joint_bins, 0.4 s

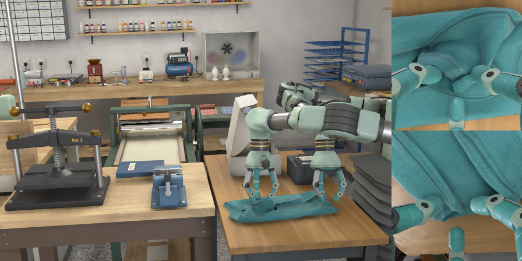R joints 102 22 -98 128 -111 73 53, 358 23 34, 3 33 -94, -84 -50 -20, 34, tips 0 -25 147, 22 13 146, -22 12 146. L joints 108 -1 -115 64 -105 105 55, 579 25 48, 4 24 -97, 86 48 16, 36, tips 0 26 146, 23 -13 146, -23 -13 146. Torso joints 261. Base. Camera 848 1256 622, -6 -96 -27, -100 7 -3

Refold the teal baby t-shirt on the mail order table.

145 131 137 124 152 144 114 62 128 128 128 128 128 128 128 128 128 142 141 138 141 137 129 111 64 128 128 128 128 128 128 128 128 128 128 128 128 128
